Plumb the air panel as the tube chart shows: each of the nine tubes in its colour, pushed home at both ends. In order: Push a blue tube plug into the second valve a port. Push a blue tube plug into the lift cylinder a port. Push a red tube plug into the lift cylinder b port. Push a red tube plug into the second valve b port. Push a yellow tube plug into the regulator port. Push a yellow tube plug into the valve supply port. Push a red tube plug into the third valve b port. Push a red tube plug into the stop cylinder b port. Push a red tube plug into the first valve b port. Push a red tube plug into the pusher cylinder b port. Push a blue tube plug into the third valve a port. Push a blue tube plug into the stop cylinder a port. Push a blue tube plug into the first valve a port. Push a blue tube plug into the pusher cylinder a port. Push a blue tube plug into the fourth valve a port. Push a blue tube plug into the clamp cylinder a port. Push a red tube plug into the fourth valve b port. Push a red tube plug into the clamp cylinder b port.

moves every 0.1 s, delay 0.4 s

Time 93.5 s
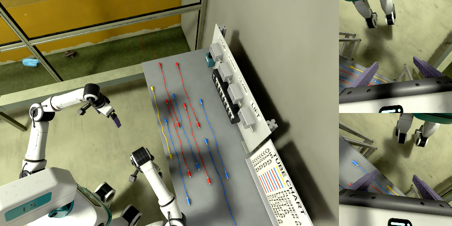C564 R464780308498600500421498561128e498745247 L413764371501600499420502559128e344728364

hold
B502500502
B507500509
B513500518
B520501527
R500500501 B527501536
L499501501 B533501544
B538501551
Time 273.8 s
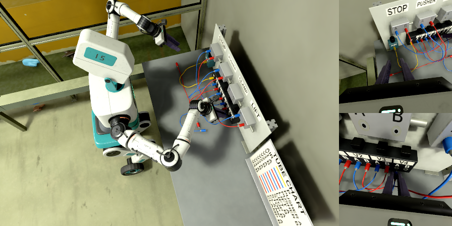C564 R572796390566574516524499403014e495748312 L505756485567574508511500401033e411724534

hold
hold
R502499500
R497499499
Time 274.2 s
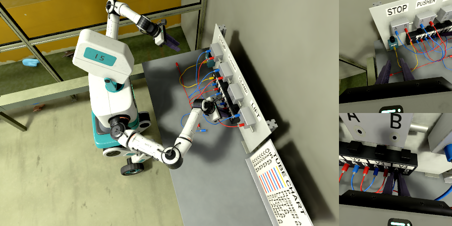C564 R575796390565575515524499403014e496748314 L505756485567573508511501401033e411724534

hold
L499500500
R497499500
hold
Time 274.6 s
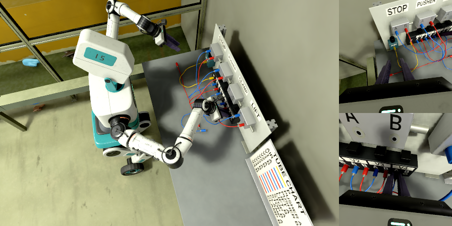C564 R575796390566574516524499403014e496748314 L505756485567574508511500401033e411724534

hold
R497499500500500500500
R497499500500500500514
R497499499500500500511
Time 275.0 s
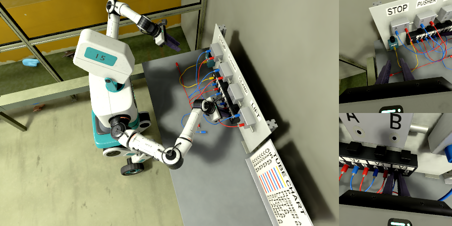C564 R575796390566573516524499403014e496748314 L505756485567574508511500401033e411724534

hold
hold
hold
hold
R499498500
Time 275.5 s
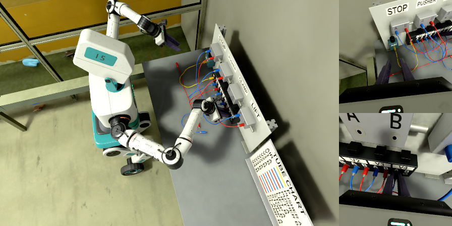C564 R575796390566573516524499403020e496748314 L505756485567574507511500401033e411724534

R494493499500501500500
R487486497500503500500e495489497
R477476494500505500500
R468470492500507501475
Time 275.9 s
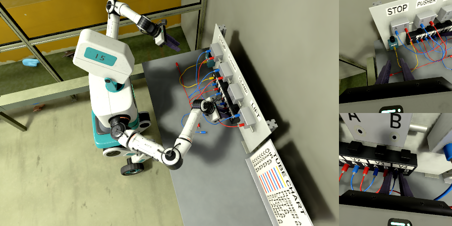C564 R574796390566573516524499403025e496748313 L505756485567574508511500401033e411724534

R461473491500509501500
R457478492500511500500
R454485492500514500500
R453492492499515501500e497482507
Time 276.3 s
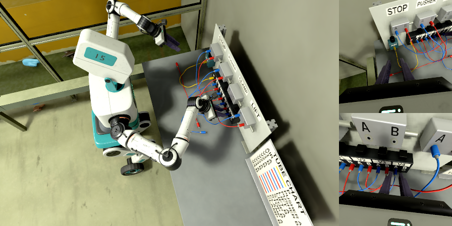C564 R567788388567573512519499402025e494744312 L505756485567574507511500401033e411724534

R452499493499515501500e499481511
R451503493500516501500e501483515
R450505493500517501500e502481519
R454508492500516501500e496473521
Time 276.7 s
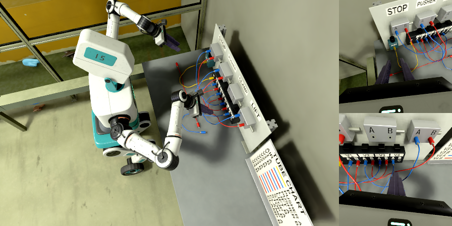C564 R545779383568573499498500400000e490736311 L505756485567574507511500401033e411724534

R469518489500514501500e493475517
R486528486500512501500e499490511
R504531487500507501500e505506502
R516528491
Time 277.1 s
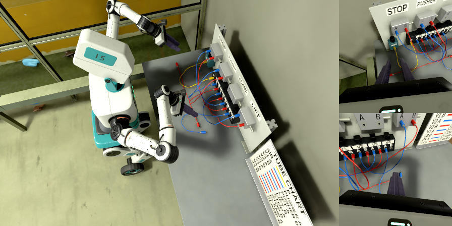C564 R523781380566573483475500403000e489727318 L505756485567574508511500401033e411724534

R515520494
R509512496
R504505498
hold
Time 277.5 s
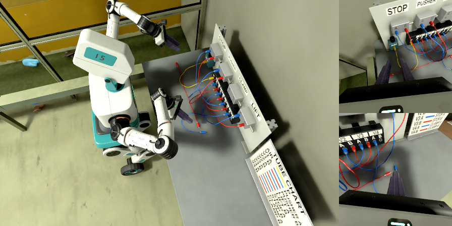C564 R523793375563573475464500407000e490727319 L505756485567574508511500401033e411724534

hold
hold
hold
R504505498
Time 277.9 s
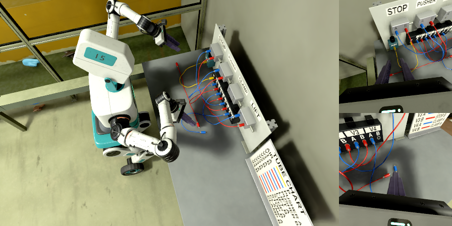C564 R526796373563573476464500407000e491730318 L505756485567574508511500401033e411724534

R509510496499500501500
R512514495499499501500
R514517494
R515519493500499500500
R515518493500499500500
R512514495
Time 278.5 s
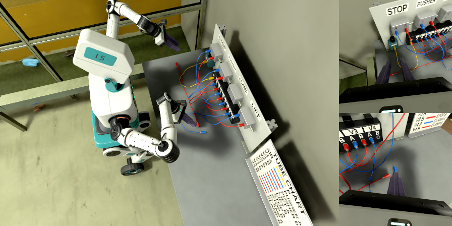C564 R528799372563574475464499407000e491732317 L505756485567574508511500401033e411724534

R508510496500499500529
R504505498
hold
R500500500
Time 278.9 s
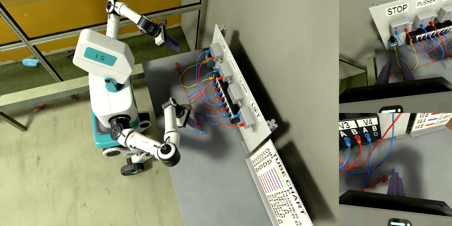C564 R535807370563574476465498406000e492738314 L505756485567574507511500401033e411724534

hold
hold
R501501500
R505505498
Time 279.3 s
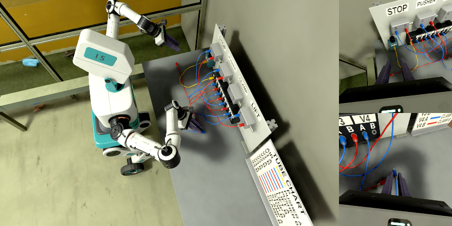C564 R536809369563574476466498406029e492738314 L505756485567574508511500401033e411724534

R509510497
R509511497e501503499
R508509497e500501498
hold
R502503498500500500472
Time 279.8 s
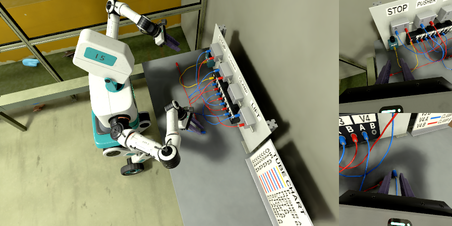C564 R537810369563574476466498406029e493739313 L505756485567574508511500401033e411724534

hold
hold
hold
hold
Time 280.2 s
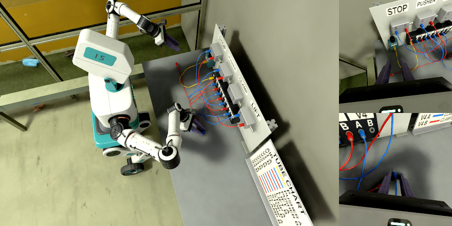C564 R540813368563574477466499406029e493740313 L505756485567573508511500401033e411724534

hold
hold
hold
R496496501
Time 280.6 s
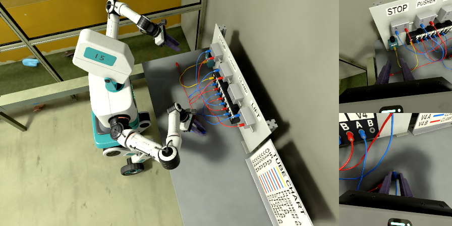C564 R540813368563574477467499406014e493740313 L505756485567574507511500401033e411724534

R489488503
R479475508
R472468511
R477467513500499500500
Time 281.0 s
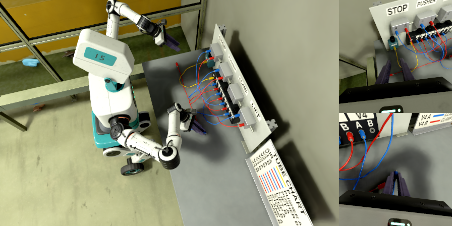C564 R540813368563574477467499406014e493740313 L505756485567574508511500401033e411724534

R485471513500498500500e494480507
R493482508e496487505
hold
R500500500
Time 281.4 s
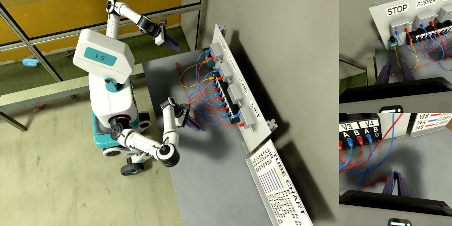C564 R530800372564574477467499405014e491733315 L505756485567574508511500401033e411724534

hold
R500499501500499500500
R500491505500498500500
R501481510500496500500
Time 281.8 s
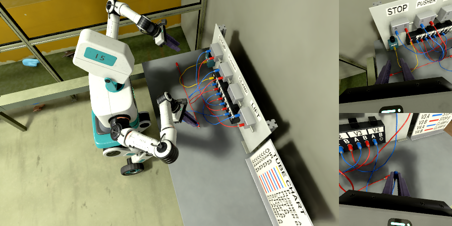C564 R528795374564574478468499405014e490730316 L505756485567574508511501401033e411724534

R509471517500492500500
R518466522500489500500
R524465524500487500500
R528465525500486500500e497493503
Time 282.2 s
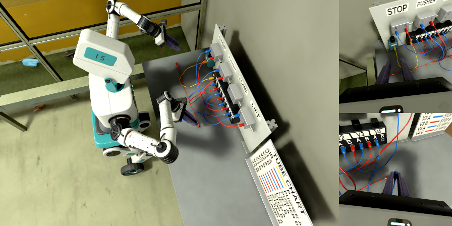C564 R528793376564574479471499404014e490730316 L505756485567574508511501401033e411724534

R529466525501485500500e498494504
R528466526501485499500
R528467525501486499500
R529470524500486499500
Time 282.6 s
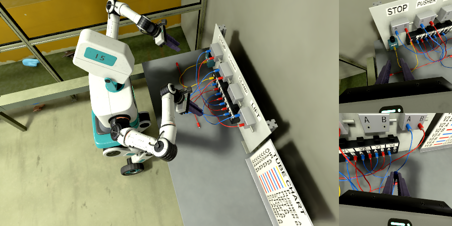C564 R538776387566574492490498401014e488725318 L505756485567574508511501401033e411724534

R531477523500487499500
R531486521500489499500
R528500516500493499500
R523510511501496499500
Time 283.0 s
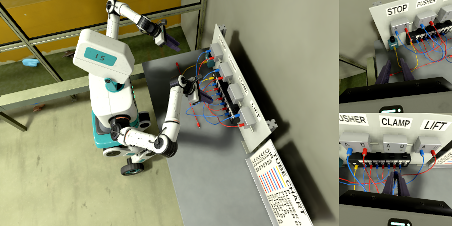C564 R551761398566575507512499401014e489724322 L505756485567574508511501401033e411724534

R516512506
R509509502
R504504500
hold
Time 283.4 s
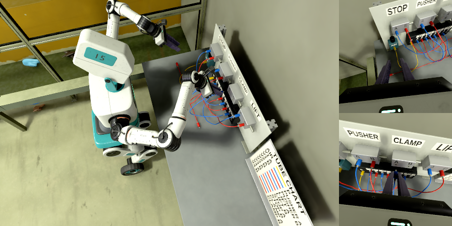C564 R563760406565574515524499403014e493726328 L505756485567574508511501401033e411724534

hold
hold
R500500500
R503500501
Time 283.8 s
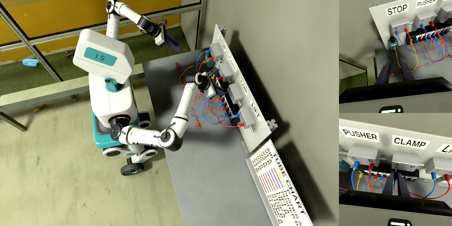C564 R566762407565574515524499403014e494728329 L505756485567574508511501401033e411724534

R507500502
R510501503500500499500
R511500503e501498506
R511501502
R513501502
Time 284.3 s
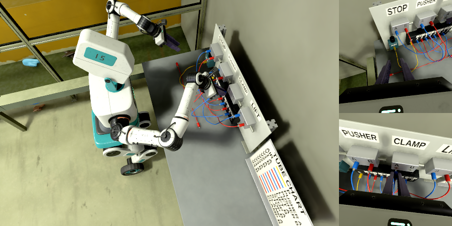C564 R567763407565574515524499403014e495728330 L505756485567574508511500401033e411724534

R511501502
hold
R503501500
R499501499
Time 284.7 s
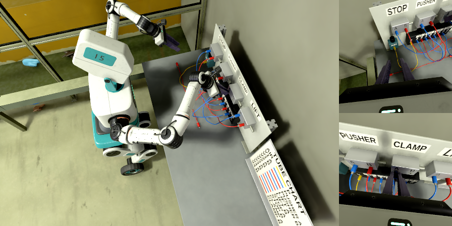C564 R570762408565574515524499403014e495728332 L505756485567573508511501401033e411724534

R498501499
hold
hold
R498501499500500501515
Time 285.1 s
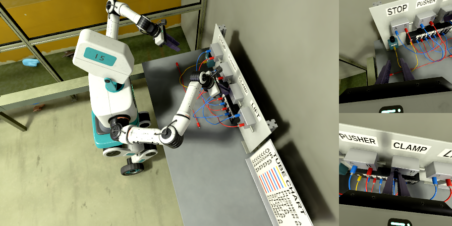C564 R570762408566574515524499403014e495728332 L505756485567574508511500401033e411724534

R498501499500500501511
hold
hold
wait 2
R497495500 L499500504
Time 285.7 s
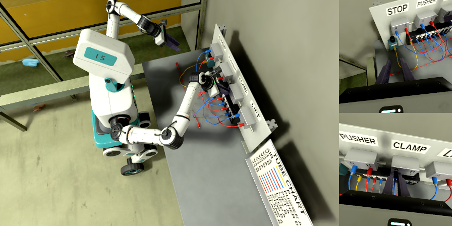C564 R570763408566573516524499403022e495728331 L505756485567574508511500401033e411724534

R491489499500498500500 L497500512
R480480499500494500500 L494500525
R469472501500489500500 L491499537e479522514
R462472510499485500504 L489499545e475527515
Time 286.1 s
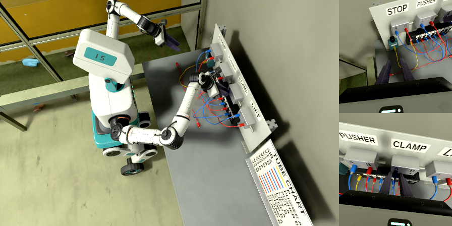C564 R569762407566574516524499403025e495727331 L505756485567574508511500401033e411725535

R459479521499483501500 L488500548
R462490531500482501500 L489501548
R466499538500481500500 L490501546
R469505542500481501500 L492500538501499501500
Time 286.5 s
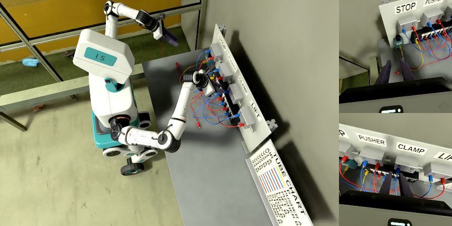C564 R559753408564573524536499407025e492725326 L502756498567574507510500401033e405731539

R470507544500481501500e507501515 L494500526
R472510544500481500500e507502516 L497500514
R473513543500481500500e509505517 L499499505
R475516542501481501504
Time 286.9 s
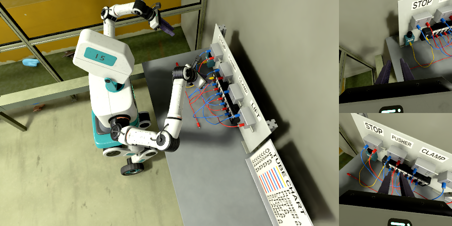C564 R541749425553574542563499422029e492724327 L496756520567574507510500401033e395746544

R477519541501481501500
R479524539500481500500
R481529538500480500500
R483532538501480500503
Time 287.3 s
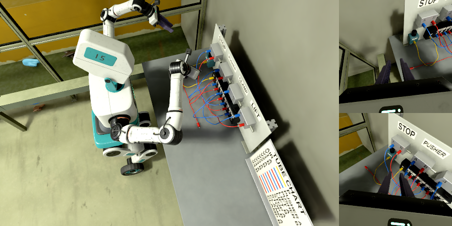C564 R531754442541574553581498441029e494725334 L495756523567574508511501401033e394748544

R484533537501481500500
R484534537500481500500
R484534537500481500500
R485536536501482500500
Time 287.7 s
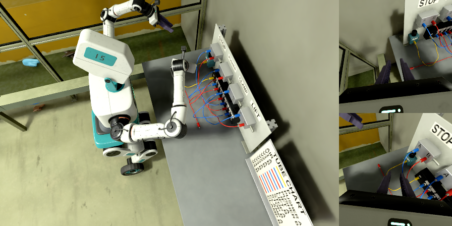C564 R520767462520574564596499471033e501735346 L495756523567574508511501401033e394748544

R485537534501482500505
R487538529500483500500
R490538522500485500500
R494533513501489500500
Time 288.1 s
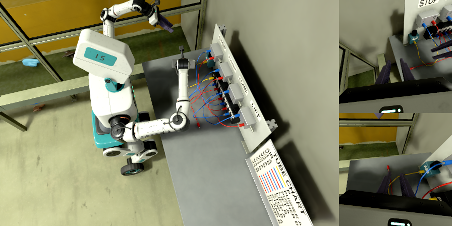C564 R513783478501574567600499500032e505747360 L495756523567574508511501401033e394748544

R497523505501494500497
R499513501
R500505500500499499500
R500501500500500500507
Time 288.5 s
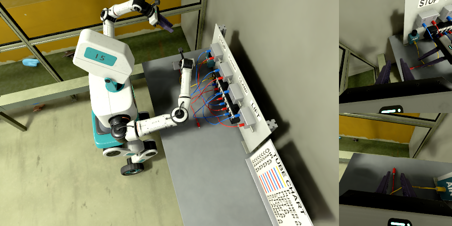C564 R508799489485574566597500522037e505759371 L495756523567574508511501401033e394748544

hold
R500500499500500500500
hold
R501500500
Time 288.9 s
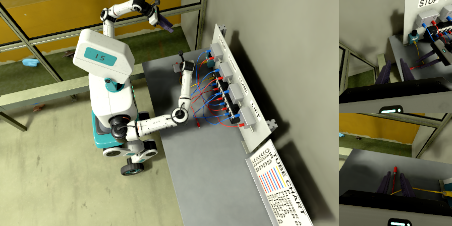C564 R508803489484574566597499525034e505762372 L495756523567574508511501401033e394748544

hold
hold
hold
R498505505500500500503
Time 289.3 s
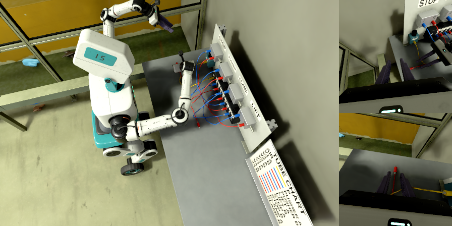C564 R508803489484574566597499525034e505762371 L495756523567574508511501401033e394748544

R496511511500500500494
R495516516500501500500
R495518518
R496516516
R498513512
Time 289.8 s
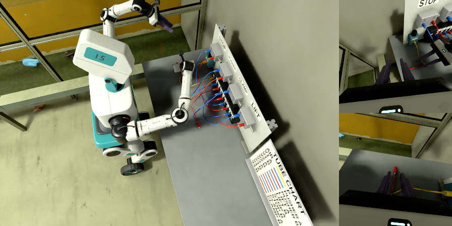C564 R507804491484574565597499525034e505763374 L495756523567574508511501401033e394748544

R499509508
R499506505
R499503502
hold
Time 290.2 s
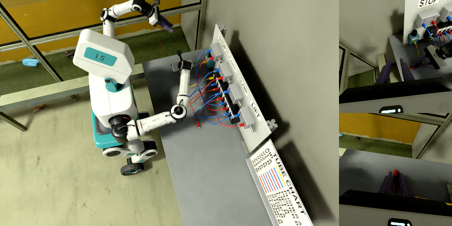C564 R505811498484574566597500524028e503766380 L495756523567574508511501401033e394748544

R499503501500500500472
hold
hold
hold
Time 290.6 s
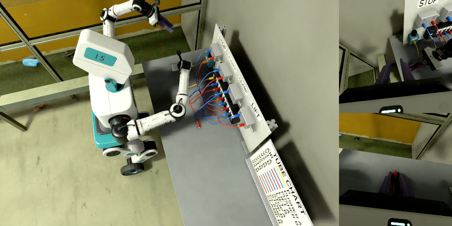C564 R505813499484574566597499524028e502767381 L495756523567574508511501401033e394748544

hold
hold
hold
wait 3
R498494500499501500500
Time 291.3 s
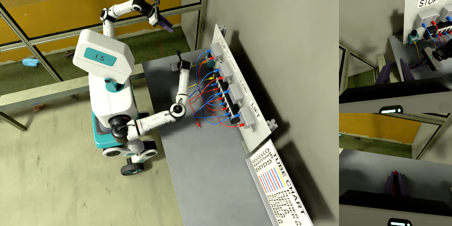C564 R505813499484574566597499524014e502767381 L495756523567574508511501401033e394748544

R494483498499503500500
R486470490500507500500e505473484
R480464479500511500500e506463471
R474467470500513500500e504459465
R472475465500515500500e499458467
